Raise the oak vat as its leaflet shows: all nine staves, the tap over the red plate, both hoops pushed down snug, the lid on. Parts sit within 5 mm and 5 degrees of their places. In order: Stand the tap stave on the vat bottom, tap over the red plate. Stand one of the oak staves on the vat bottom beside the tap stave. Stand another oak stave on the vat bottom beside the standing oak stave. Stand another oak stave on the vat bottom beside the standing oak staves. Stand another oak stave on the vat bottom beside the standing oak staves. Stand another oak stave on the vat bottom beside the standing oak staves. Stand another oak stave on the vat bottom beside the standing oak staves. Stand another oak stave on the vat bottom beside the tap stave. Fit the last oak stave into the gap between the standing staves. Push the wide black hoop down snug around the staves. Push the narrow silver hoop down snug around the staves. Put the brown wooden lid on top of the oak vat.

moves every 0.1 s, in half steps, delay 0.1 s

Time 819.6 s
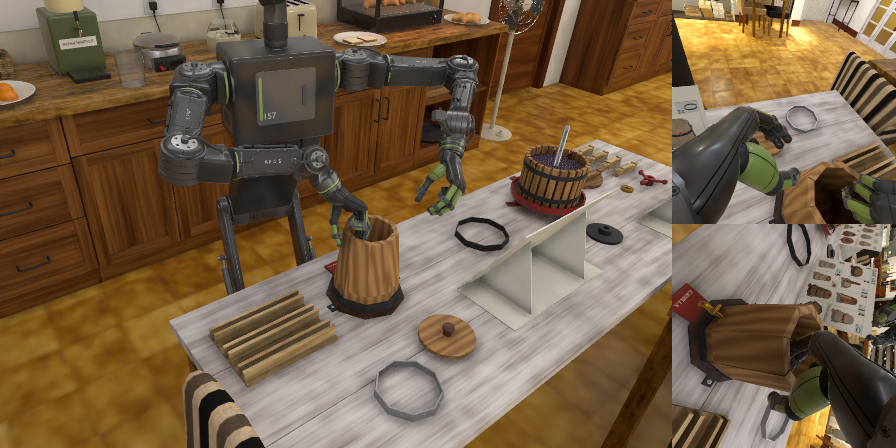C533 R515685513507585448588520544034t515522624i524571625m507571625r490540566l479539560e425622495 L561659519436571470448489584035t515478624i524428625m506429625r490460566l479461560e595614629

Rm500501500e528428503
Re529428506
Re534428513
Re533432515
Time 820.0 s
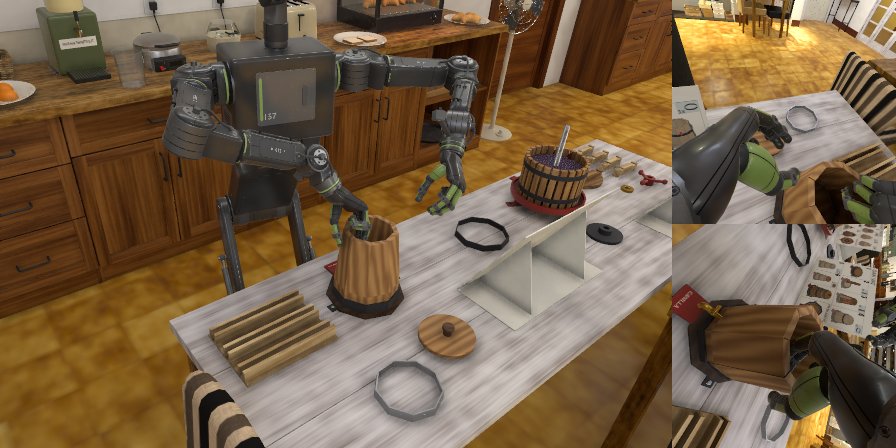C533 R515685514507585448588520544034t516522624i524571625m507571625r490540566l479539560e430606496 L561659519436571470448489584035t515478624i524428625m506429625r490460566l479461560e595614629

R496488500e525440517 L499496503501498502500
R498464501 L503486503503494507500
R499454503496496502500 L506486504507486515500
R503444501490488502500 L510482502509480520500
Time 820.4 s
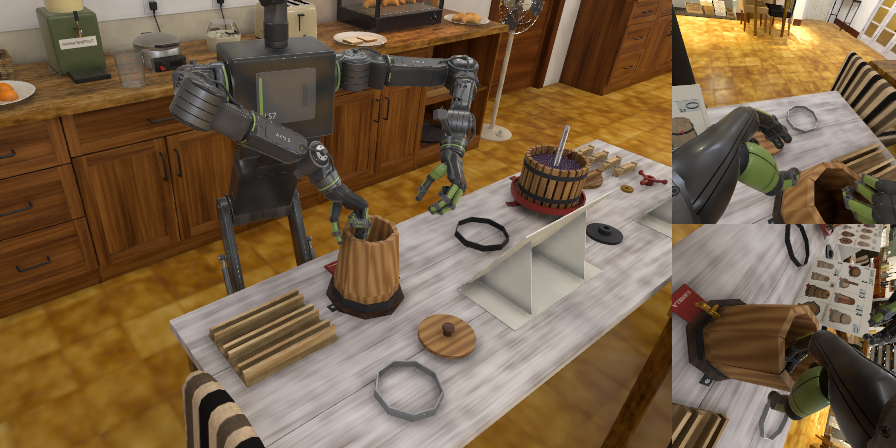C533 R515682514507585448588520544034t516522624i524571625m507572625r490540566l479539560e435593499 L561658519435570470446486583035t515478624i524428625m506429625r490460566l479461560e595614629

R509448500483478501500 L512478503511478524500
R512458501477472504500 L517476503512476525500
R512468501476470505500 L517478503512476527500
R510472502476470505500 L515480504512476527500
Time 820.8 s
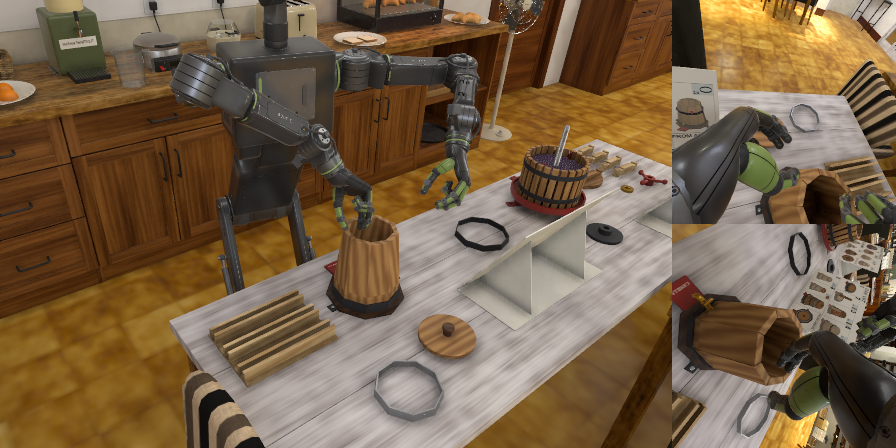C533 R518672513513579440580527553034t516522624i524571625m507572625r490540566l479539560e436582502 L564654519429561464437471572035t515478624i524428625m506429625r490460566l479461560e594613631

R509472500477470504500 L515480504512474525500
R509472500477470502500 L514482507512474525500
R511470499477470502500e517460527 L514482507512476527500
R510470498476470505500e519458531 L515482504512476527500
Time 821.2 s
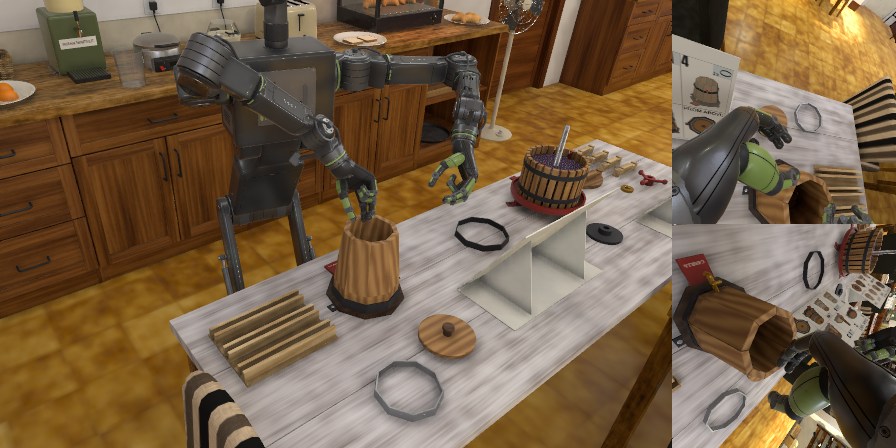C533 R521665513526568431566539564034t516522624i524571625m507572625r490540566l479539560e439575507 L568650520426550455433452556035t515478624i524428625m506429625r490460566l479461560e594613632

R512472497476470505500e516462530 L517482503512476525500
R513476499477470504500 L518482505512476525500
R512478497477470504500 L516480506512476527500
R512480497475470503500 L516482506512474527500
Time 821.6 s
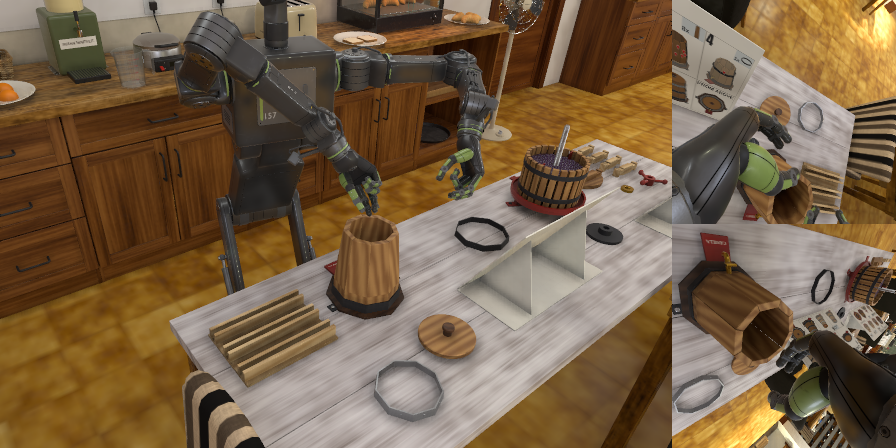C533 R524659512540556428550553569034t516522624i524571625m507572625r490540566l479539560e442567513 L573646520426539445436434539035t515478624i524428625m506429625r490460566l479461560e594612633

R512484497475470503500 L516484506512474527500
R512486497477468504500 L515484504512476525500
R511486495477468504500 L513486505511478524500
R513488494476470505500 L511488506509482520500
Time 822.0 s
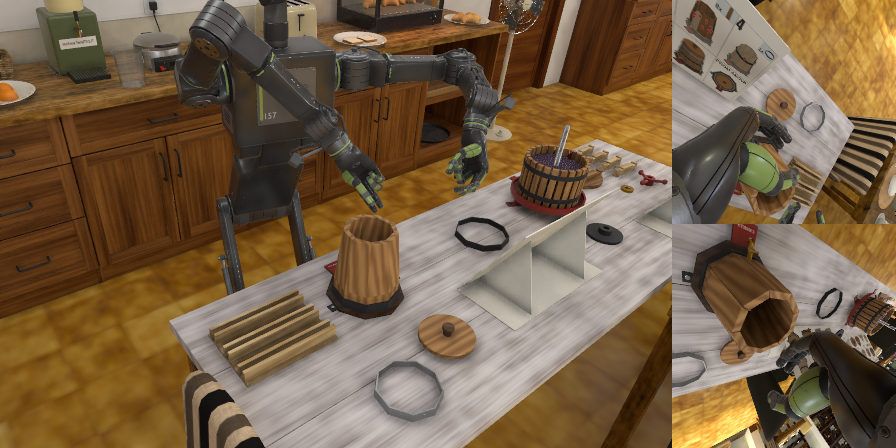C533 R528656511555545430532566568034t516522624i524571625m507572625r490540566l479539560e444562517 L577643521430530435446419521035t515478624i524428625m506429625r490460566l479461560e594611634

R514486496475470503500 L509490505507486516500
R514486496477470502500 L506492504505490511500
R512486497477470504500 L501496502502494505500
R510486498476470505500 L498498501501498502500
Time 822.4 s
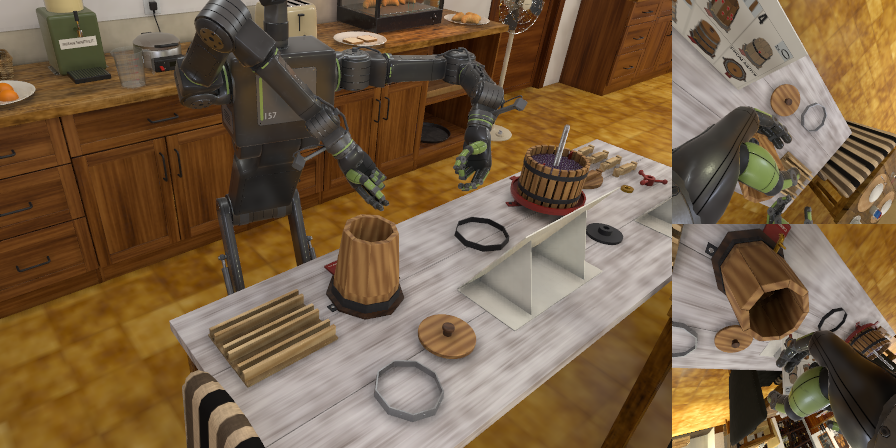C533 R532653510570534437516578560034t516522624i524571625m507572625r490540566l479539560e446560521 L580641521435525429455412510035t515478624i524428625m506429625r490460566l479461560e594611635

R509484496476470505500
R511484495477470502500
R511484495477470502500
R512484492476470505500
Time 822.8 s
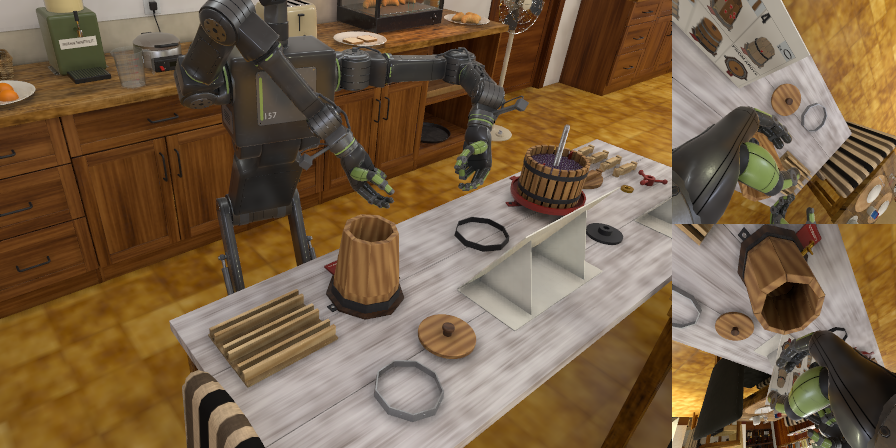C533 R536650510582526449501588547034t516522624i524571625m507572625r490540566l479539560e447558524 L580641521435525428455411510035t515478624i524428625m506429625r490460566l479461560e594611635

R514484492476470505500
R513486494477470504500
R511486495477470502500
R511484495475470503500
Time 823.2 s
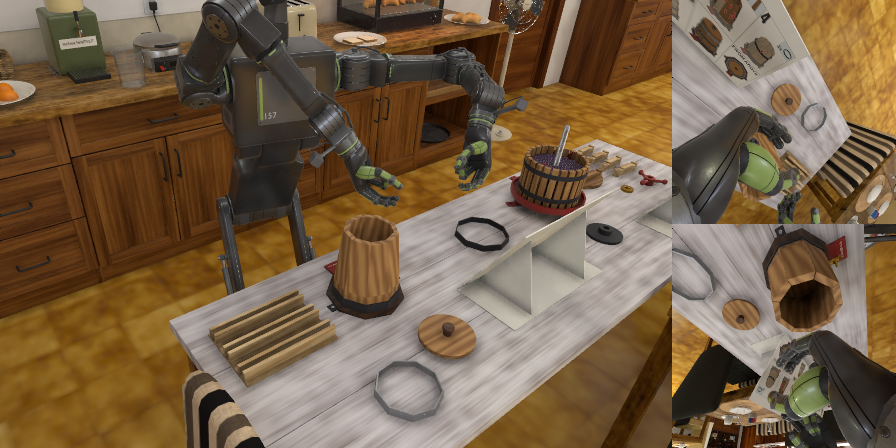C533 R539647508591521464490595530034t516522624i524571625m507572625r490540566l479539560e449557526 L580641521435525428455411510035t515478624i524428625m506429625r490460566l479461560e594611635

R512482492476470505500
R514482492476470505500
R515484493477470504500
R517488494477468504500
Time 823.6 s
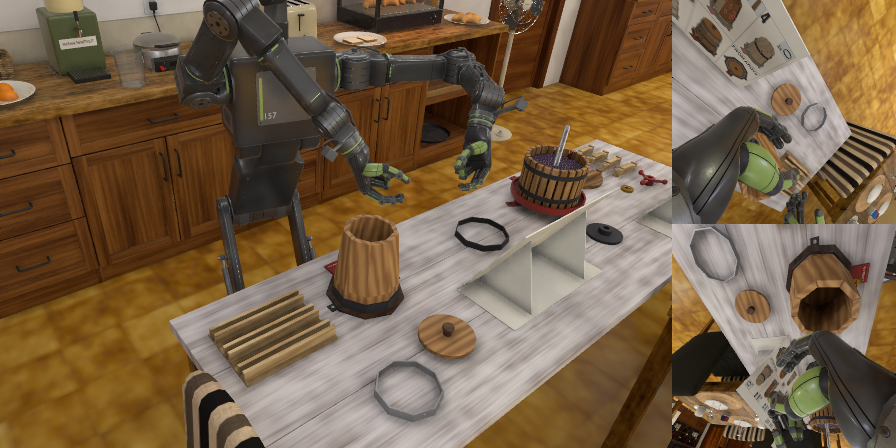C533 R543643507597519482482598509034t516522624i524571625m507572625r490540566l479539560e449556527 L580641521435525428455411510035t515478624i524428625m506429625r490460566l479461560e594611635

R517490494477470502500
R516492493477470502500
R518494492476470505500e507518486
R522496490476470505500e508522483
